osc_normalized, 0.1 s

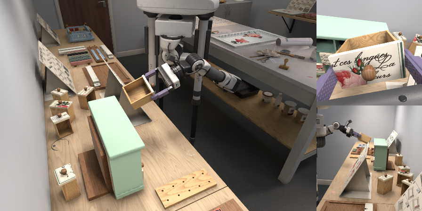R 648 -23 284, 53 -77 -36, -69 -63 35, 100. Base. Camera 1406 208 718, -81 -20 -55, -24 97 0

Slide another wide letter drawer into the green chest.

[-0.009, 0.003, -0.117, 0.011, -0.101, -0.032, -0.64, 0.000, 0.000, 0.000]
